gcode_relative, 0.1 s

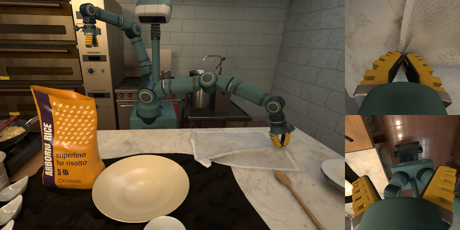R 390 48 448, 0 0 -100, 0 -100 0, 87. L -582 547 41, -27 15 -95, 95 -11 -28, 0. Camera 5 1302 490, -8 -93 -36, -100 8 2

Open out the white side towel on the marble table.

T2 G91 G1 X-12.0 Y-1.2 Z-0.4 A1.8 B2.5 C1.2 S0.1
